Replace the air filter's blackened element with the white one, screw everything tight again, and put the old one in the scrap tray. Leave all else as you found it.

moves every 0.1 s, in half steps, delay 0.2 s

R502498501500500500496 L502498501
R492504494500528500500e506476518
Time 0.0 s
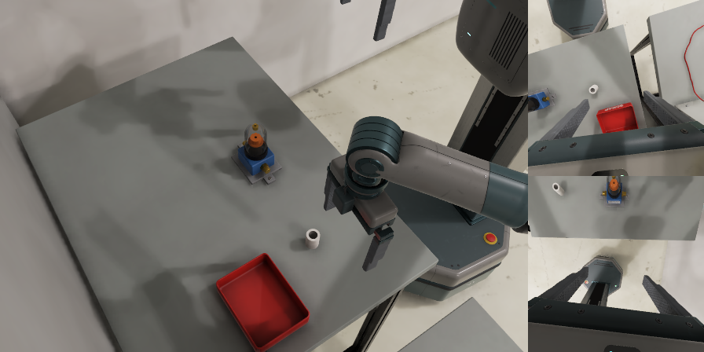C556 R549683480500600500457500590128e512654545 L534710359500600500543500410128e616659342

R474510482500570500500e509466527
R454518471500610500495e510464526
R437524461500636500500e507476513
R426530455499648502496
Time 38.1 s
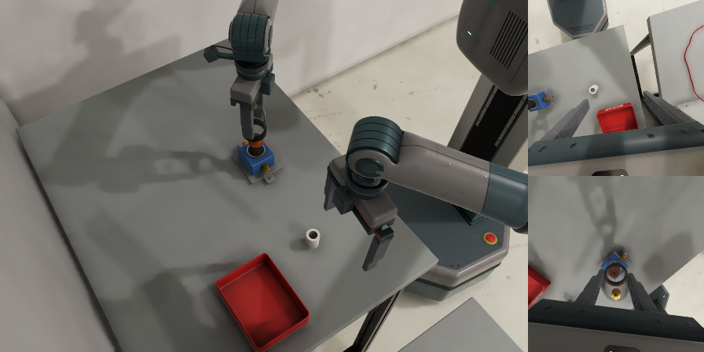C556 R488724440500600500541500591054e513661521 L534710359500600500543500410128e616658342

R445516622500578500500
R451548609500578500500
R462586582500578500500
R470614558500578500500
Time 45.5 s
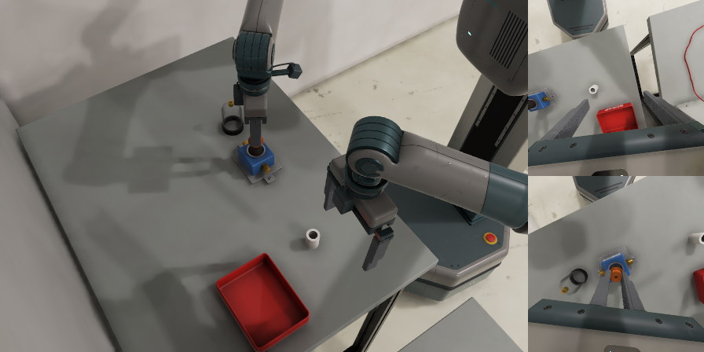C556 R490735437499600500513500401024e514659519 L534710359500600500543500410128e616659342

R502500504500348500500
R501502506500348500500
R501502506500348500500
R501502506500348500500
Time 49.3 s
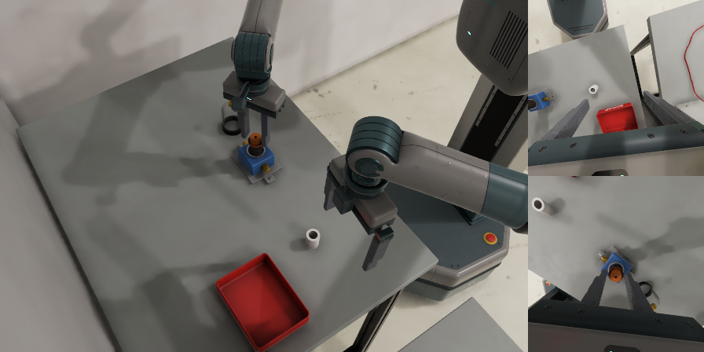C556 R490735437500600500415500552043e513667520 L534710359500600500543500410128e616659342

R502498504500644500500
R503498502500648500500
R502498501500648500500
R502498501500648500500
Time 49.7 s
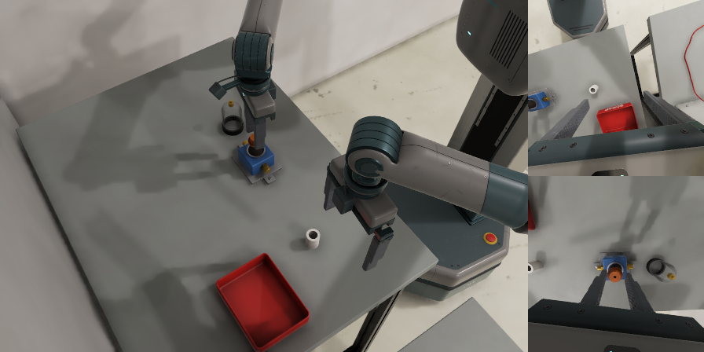C556 R489736438500600500474500597043e513667520 L534710359500600500543500410128e616659342

R500498503500648500500e502494491
R503498502500650500500
R503498502500650500500
R502498504500650500500
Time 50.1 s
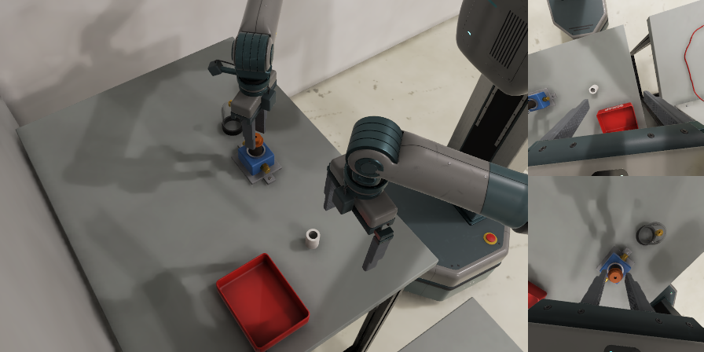C556 R489736438500600500545500589043e513666520 L534710359500600500543500410128e616659342

R502498504499648502500
R502498504499648502500e501492496
R503498502499648502500
R502498501500650500500
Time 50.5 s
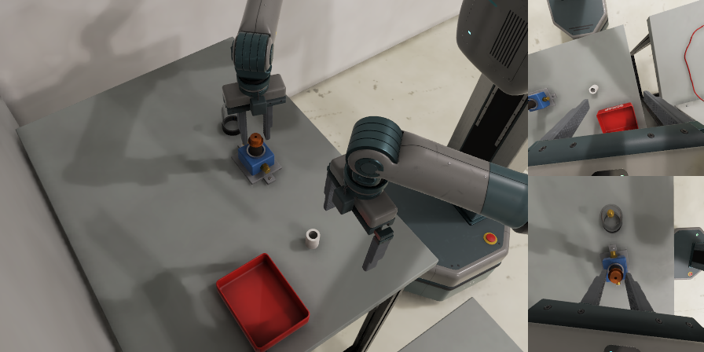C556 R490736438500600500599500516043e513664520 L534710359500600500543500410128e616658342

R502500501500650500500
R502500501500650500500
R502500501500648500500e505486494
R503498502500648500500
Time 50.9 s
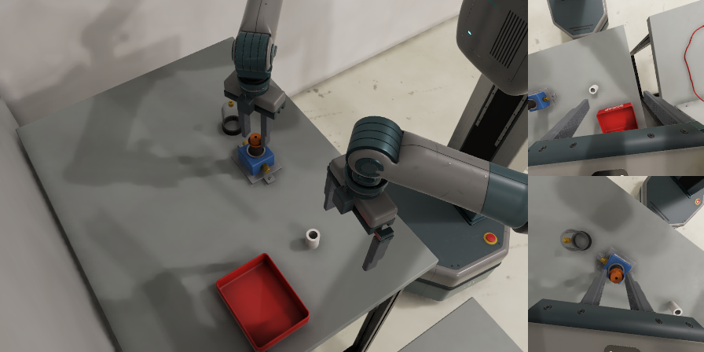C556 R490736438500600500578500437043e513663520 L534710359500600500543500410128e616659342

R502498504500648500500
R500496503500648500500
R500498503499648502500
R500498503499630502500
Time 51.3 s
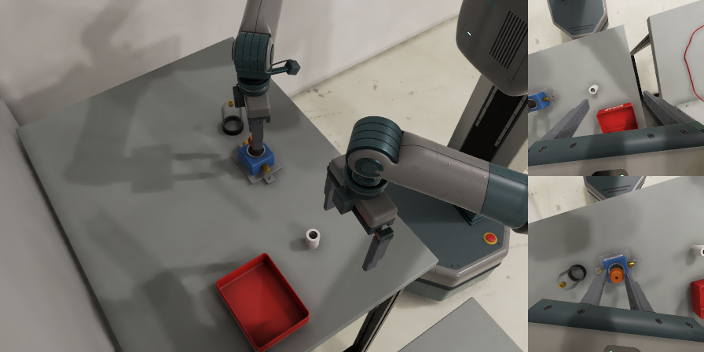C556 R490736438500600500506500400043e514660520 L534710359500600500543500410128e616659342

R502498504500600500471
R502498504500564500500
hold
R503498505
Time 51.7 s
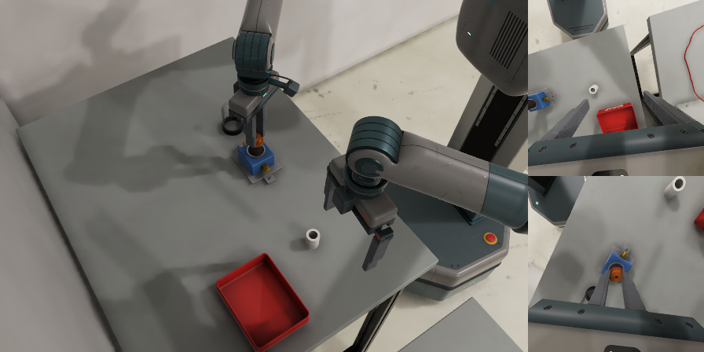C556 R489736437500600499441499420025e514658520 L534710359500600500543500410128e616659342

hold
R503498505501470498500
R503498505501426498500
R503498505500384500500
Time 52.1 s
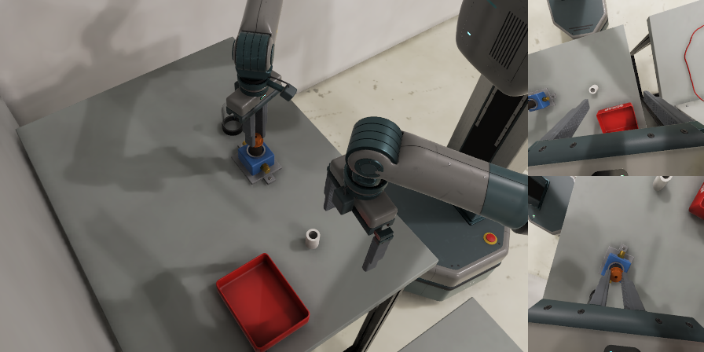C556 R489736437500600499433499425025e514658520 L534710359500600500543500410128e616659342

R503498505500362500500
R505498507502352501500
R505498507502350501500
R505498507502348501500
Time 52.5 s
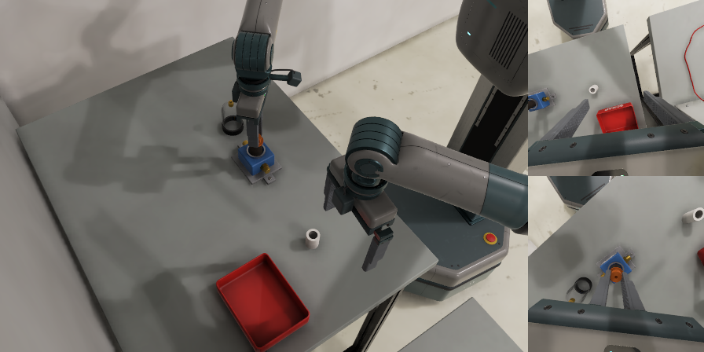C556 R489736437500600499477499403025e513659520 L533710359500600500543500410128e616659342

R505498507501348498500
R505498507503348500500
R503500505503348500500e501510488
R503500505503348500500
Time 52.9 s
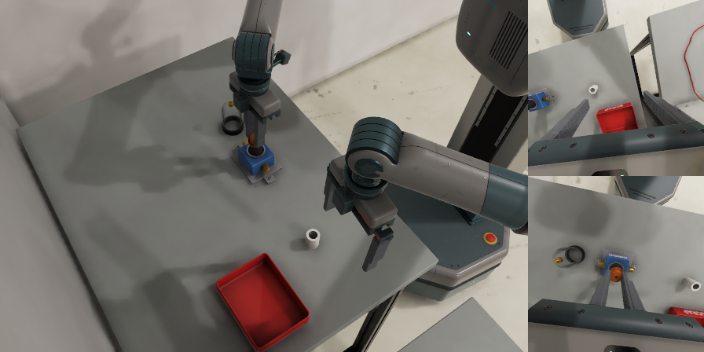C556 R490736437500600499565500424025e513662520 L534710359500600500543500410128e616659342

R502500507503350500500
R504500508503350500500
R504498508502350501500
R504498508502348501500
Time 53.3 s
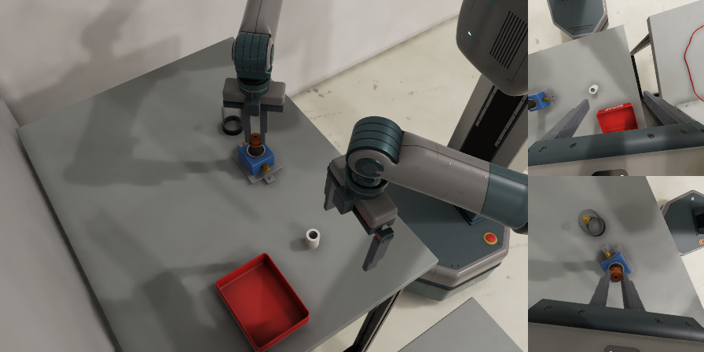C556 R490736437500600499600500497025e513663520 L534710359500600500543500410128e616659342

R502498507500348500500
R502498507500348500500
R502498507500348500500
R502498507502350501500
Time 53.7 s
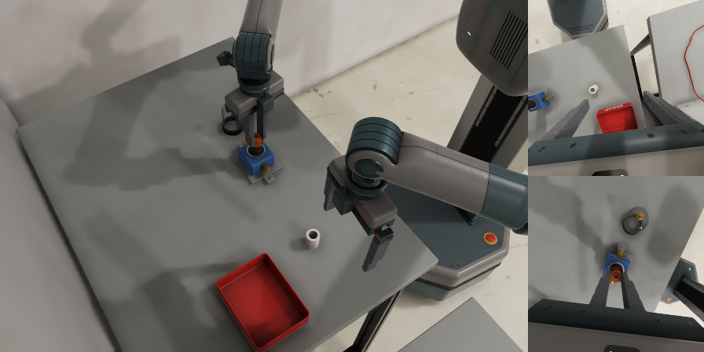C556 R490736437500600500569500572025e513665520 L534710359500600500543500410128e616659342

R502498507502350501500
R501498506502350501500
R501500506500348500500
R501500506500348500500
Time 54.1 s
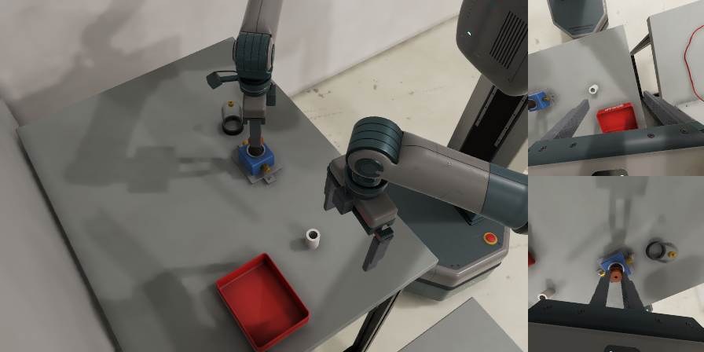C556 R490736437500600500493500600025e513667520 L534710359500600500543500410128e616659342

R502498507502350501500e501504493
R502498507502378501500
R503498505502422501500
hold
